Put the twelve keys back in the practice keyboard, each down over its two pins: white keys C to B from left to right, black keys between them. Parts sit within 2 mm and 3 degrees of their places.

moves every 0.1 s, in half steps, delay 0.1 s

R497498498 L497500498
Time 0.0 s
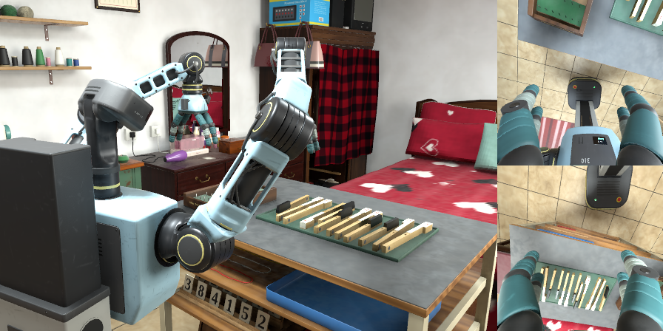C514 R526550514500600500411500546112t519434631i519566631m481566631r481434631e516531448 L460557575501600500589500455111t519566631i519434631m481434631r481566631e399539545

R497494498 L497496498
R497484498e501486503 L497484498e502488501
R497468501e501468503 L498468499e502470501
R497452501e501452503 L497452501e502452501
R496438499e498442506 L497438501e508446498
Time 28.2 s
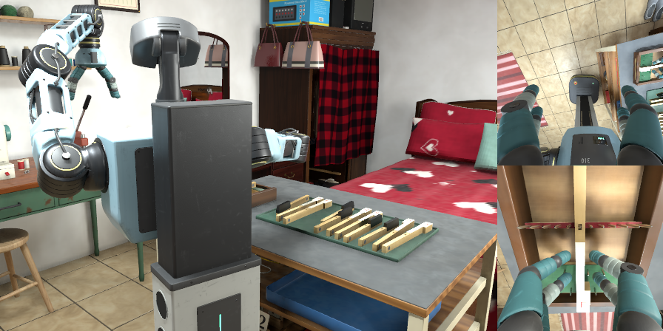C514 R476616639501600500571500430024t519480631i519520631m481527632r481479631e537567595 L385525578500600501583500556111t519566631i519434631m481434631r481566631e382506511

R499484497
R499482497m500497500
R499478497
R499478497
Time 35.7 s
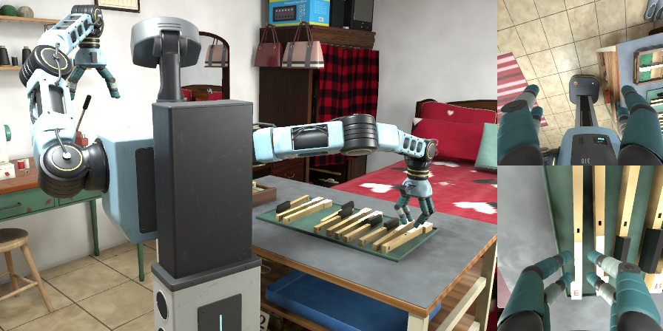C514 R627618565500600500431500572020t519482631i519518631m481517631r481482631e569545519 L385525578500600501583500556111t519566631i519434631m481434631r481566631e382506511

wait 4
R501502496
R502506494
R500512493
R500520493501502498500
R499524494
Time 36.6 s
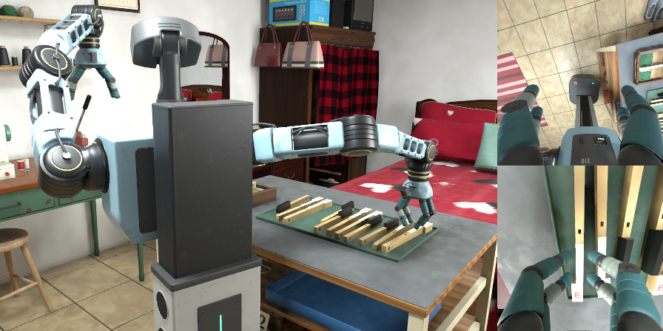C514 R627619564500600500431500572020t519482631i519518631m481517631r481482631e569546518 L385525578500600501583500556111t519566631i519434631m481434631r481566631e382506511

R501524496
R499522497
R499516497500500500500
R498512499
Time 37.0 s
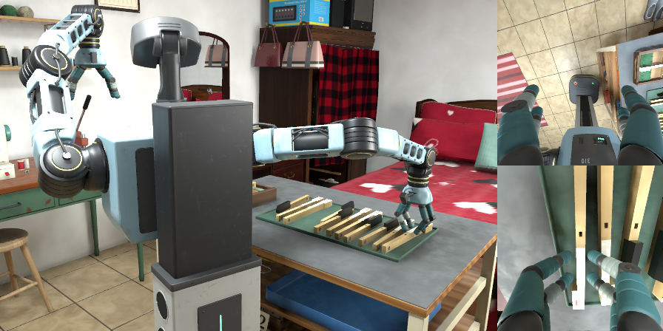C514 R627623564501600501431500573020t519482631i519518631m481517631r481482631e569547518 L385525578500600501583500556111t519566631i519434631m481434631r481566631e382506511

R499506497
hold
hold
hold
Rt500505500i500495500m500496500r500504500
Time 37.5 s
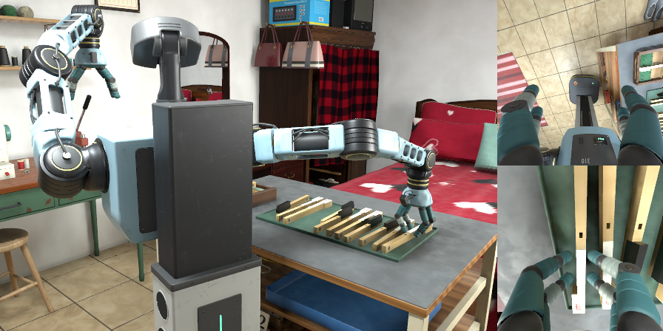C514 R627624564501600501431500573020t519482631i519518631m481517631r481482631e569548519 L385525578500600501583500556111t519566631i519434631m481434631r481566631e382506511

hold
Rt500505500i500495500m500495500
Rt500505500i500495500m500495500r500504501
Rt500501500i500499500m500495500
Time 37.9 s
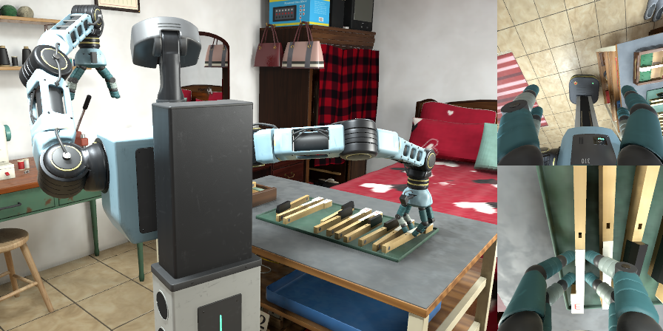C514 R627624564501600501431500573011t519487631i519514631m481514631r481486631e569548519 L385525578500600501583500556111t519566631i519434631m481434631r481566631e382506511

Rt500502499i500498499m500499500r500499500
Rt500506497i500491496m500492496r500507496
Rt500511495i500484493m500485493r500514493
Rt500514494i500479490m500481490r500519491
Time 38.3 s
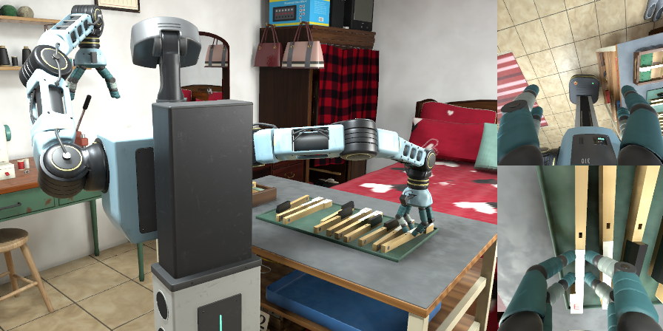C514 R627624564501600501431500573009t519488631i519513631m481512631r481487631e569548519 L385525578500600501583500556111t519566631i519434631m481434631r481566631e382506511

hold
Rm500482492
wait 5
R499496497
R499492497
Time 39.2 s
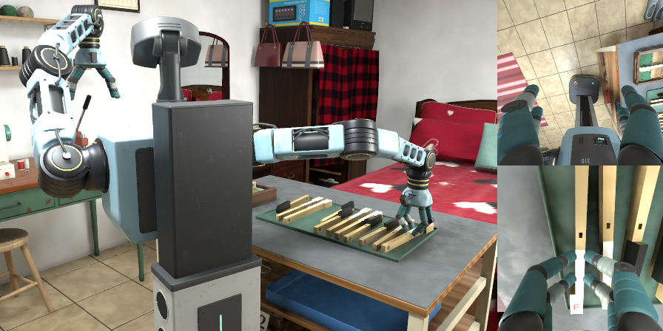C514 R627624564501600501431500573007t519489631i519512631m481511631r481487630e569548519 L385525578500600501583500556111t519566631i519434631m481434631r481566631e382506511

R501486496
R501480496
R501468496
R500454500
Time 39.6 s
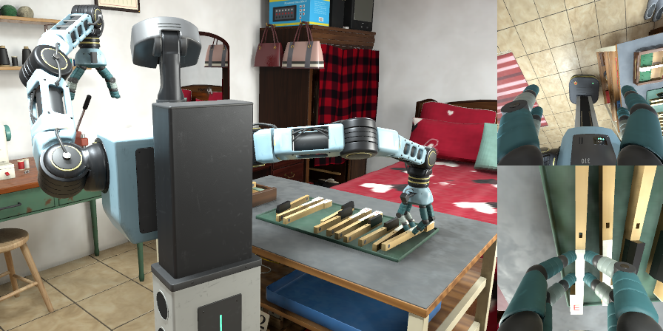C514 R628622564501600501431500573007t519489631i519512631m481511631r481488630e569546518 L385525578500600501583500556111t519566631i519434631m481434631r481566631e382506511

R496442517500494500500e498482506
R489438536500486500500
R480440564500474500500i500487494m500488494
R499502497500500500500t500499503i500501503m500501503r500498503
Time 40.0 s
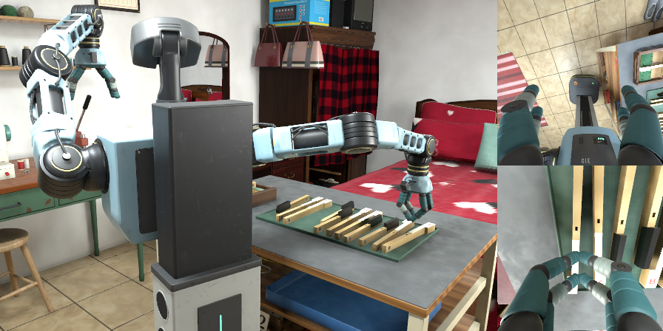C514 R627612568501600501427500568000t519494629i519505628m481505628r481494628e569543520 L385525578500600501583500556111t519566631i519434631m481434631r481566631e382507511

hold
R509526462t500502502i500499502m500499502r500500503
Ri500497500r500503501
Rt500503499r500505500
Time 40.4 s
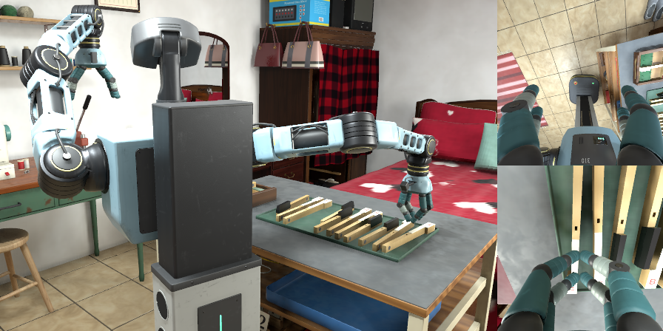C514 R627615566501600501429500571000t519493632i519507632m481506632r481492632e568544519 L385525578500600501583500556111t519566631i519434631m481434631r481566631e382507511

Rt500506497i500492497m500493497r500506497
R499500497500502500500t500503497i500495497m500495497r500503497
R502502494t500496499i500503499m500503499r500496499
R502506489500504500500t500489500i500510500m500511500r500491500
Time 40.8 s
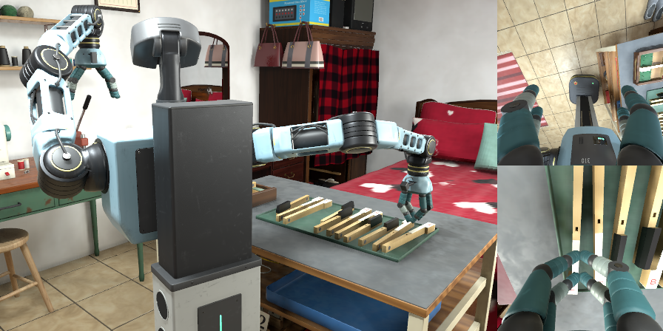C514 R627615566501600500430500571000t519494631i519506631m481506631r481492631e568544519 L385525578500600501583500556111t519566631i519434631m481434631r481566631e382507511

R502508487500506500500t500489500i500511500m500512500r500490500
R502510487500508500500
R502510487500508500500t500497500r500496500
R502510487500508500500
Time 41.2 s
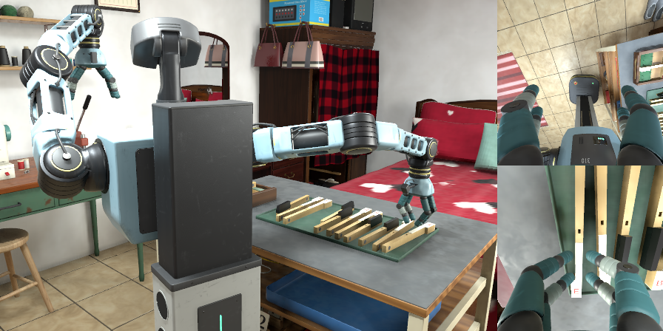C514 R628616564501600500432500573018t519483631i519517631m481517631r481483631e568544519 L385525578500600501583500556111t519566631i519434631m481434631r481566631e382507511

R504512488500508500500
R504510488500506500500
R502508489500506500500
R501506491
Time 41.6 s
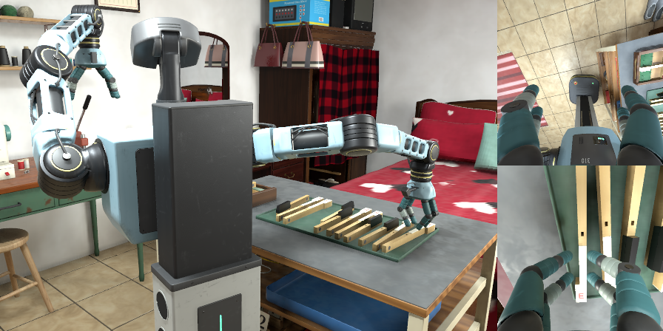C514 R629618562500600500435500576019t519482631i519518631m481518631r481482631e568545518 L385525578500600501583500556111t519566631i519434631m481434631r481566631e382507511

hold
hold
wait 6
R497498501500498500500
R497500505500496500500
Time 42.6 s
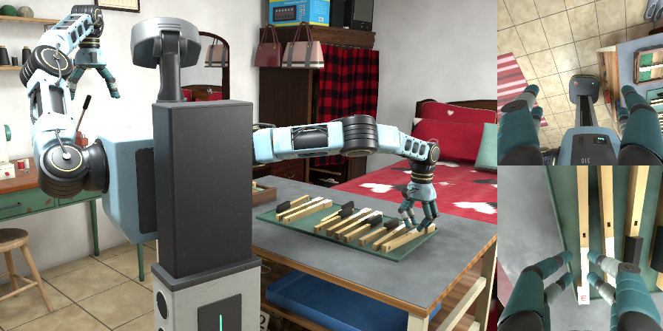C514 R629619561500600500436500577019t519482631i519518631m481518631r481482631e568545518 L385525578500600501583500556111t519566631i519434631m481434631r481566631e382507511

R497502508
R498504511500494500500
R497506508
R497508505
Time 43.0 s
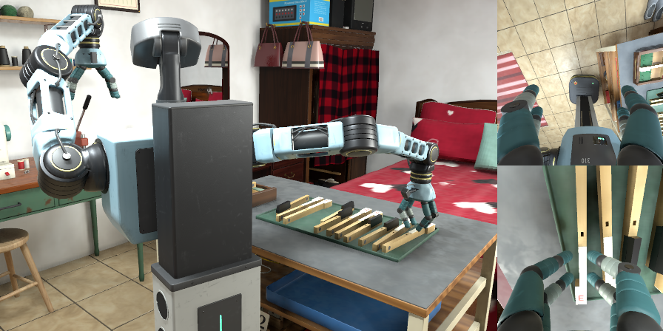C514 R628620563500600500435500576019t519482631i519518631m481518631r481482631e569546519 L385525578500600501583500556111t519566631i519434631m481434631r481566631e382507511

R497512501
R497516498
R498518499
R500518500
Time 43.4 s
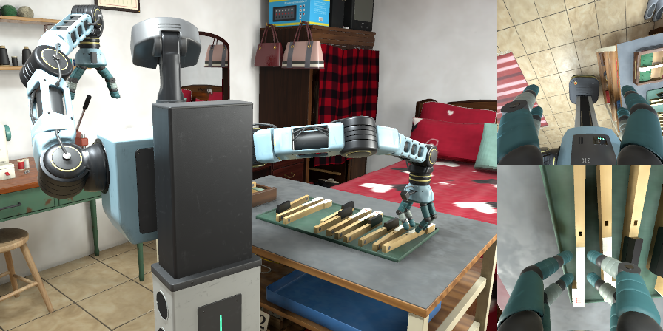C514 R628622563500600500434500575019t519482631i519518631m481518631r481482631e569546519 L385525578500600501583500556111t519566631i519434631m481434631r481566631e382507511

R500516500
R500514500
hold
R499504497
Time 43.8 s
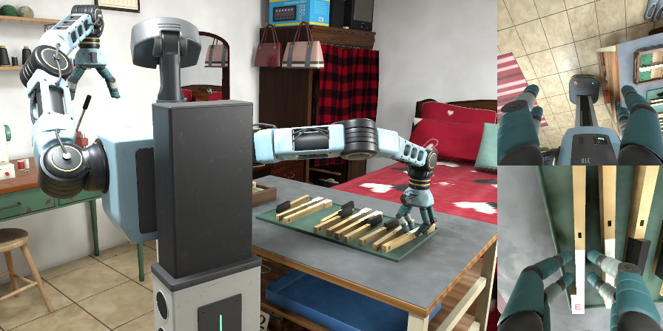C514 R628625564500600500434500575019t519482631i519518631m481518631r481482631e569548520 L385525578500600501583500556111t519566631i519434631m481434631r481566631e382507511

hold
Rt500504500i500495500m500495500r500504500
hold
Rt500504500i500495500m500495500r500504500
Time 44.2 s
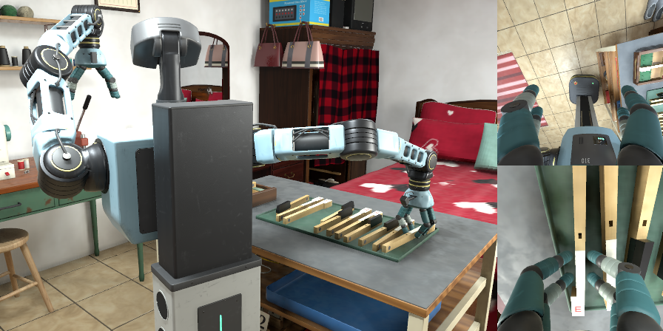C514 R628625564500600500434500575018t519483631i519517631m481517631r481483631e569548520 L385525578500600501583500556111t519566631i519434631m481434631r481566631e382507511

Rt500504500i500495500m500495500r500504500
Rt500505500i500499500m500495500r500504500
Rt500502499i500495498m500496498r500503499
Rt500506497i500488495m500489495r500510496
Rt500511495i500481491m500482491r500517492
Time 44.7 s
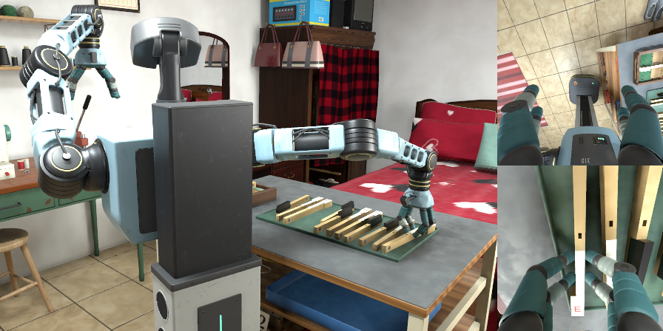C514 R628625564500600500434500575010t519487631i519513632m481513632r481487631e569548520 L385525578500600501583500556111t519566631i519434631m481434631r481566631e382507511

R498498499t500512495i500480491m500482491r500519491
Ri500481491r500518491
Rt500511495
hold
hold
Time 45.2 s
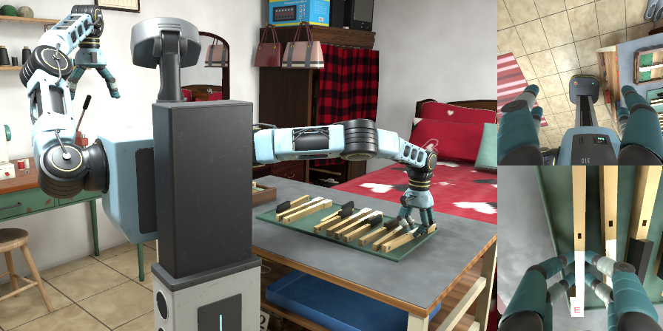C514 R628625564500600500434500575007t519488630i519512631m481511630r481488630e569548520 L385525578500600501583500556111t519566631i519434631m481434631r481566631e382507511

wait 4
R499496497
R499492497
R498488496
R497484498
R498482499
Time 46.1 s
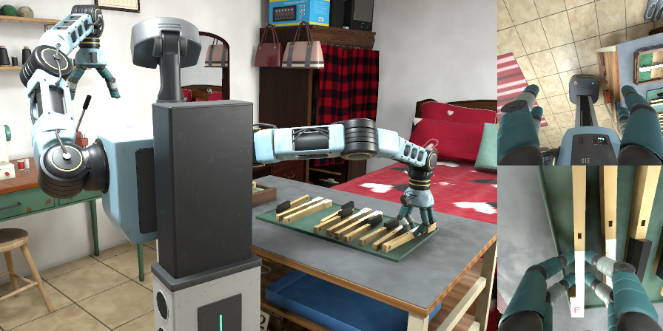C514 R628624563500600500434500575007t519488630i519512631m481511630r481488630e569548520 L385525578500600501583500556111t519566631i519434631m481434631r481566631e382507511

R498478499
R498478499e499498497
R498478499
R497480501
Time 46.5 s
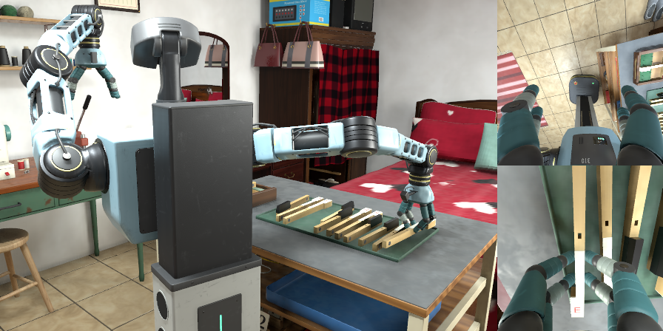C514 R628621564500600500434500575007t519488630i519512631m481511630r481488630e569546519 L385525578500600501583500556111t519566631i519434631m481434631r481566631e382506511

R498486499
R497490498
hold
hold
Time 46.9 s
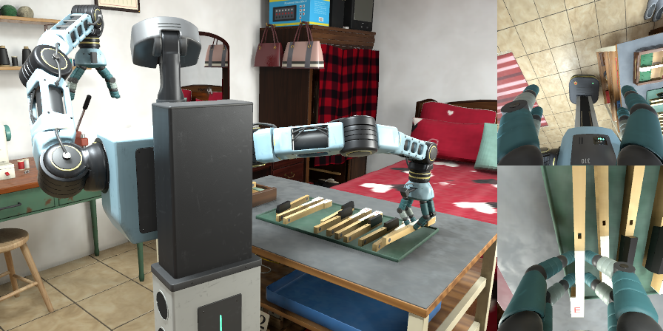C514 R628619564500600500434500575007t519488630i519512631m481511630r481488630e569546519 L385525578500600501583500556111t519566631i519434631m481434631r481566631e382506511

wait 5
R500490500
R499478502
R497466508500496500500
R493458517500492500500
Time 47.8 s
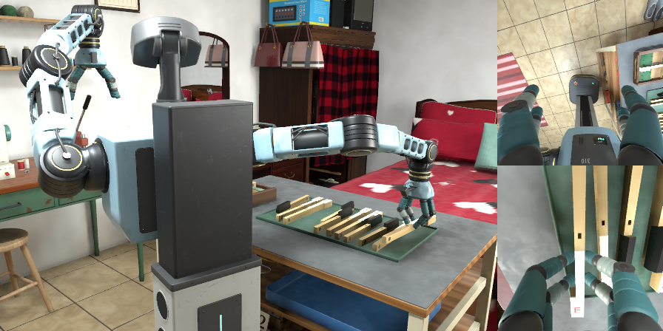C514 R628617564501600500434500575007t519488630i519512631m481511630r481488630e568544519 L385525578500600501583500556111t519566631i519434631m481434631r481566631e382506511

R487454537500484500500
R481454555500478500500
R473458574500470500500
R466464584500462500500
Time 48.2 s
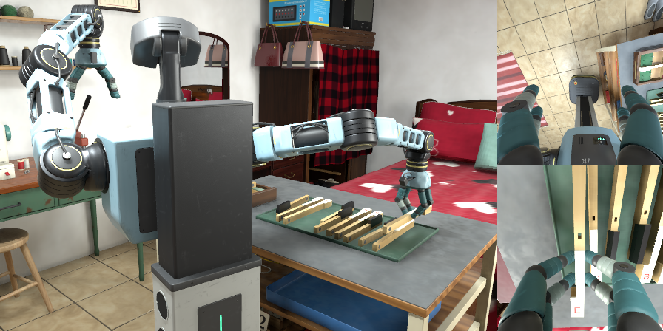C514 R626610570501600500427501568007t519488630i519512631m481511630r481488630e569541522 L385525578500600501583500556111t519566631i519434631m481434631r481566631e382506511

R459470591500456500500e507496543
R455474593500454500500
R452480594502454501500
R451484592502454501500
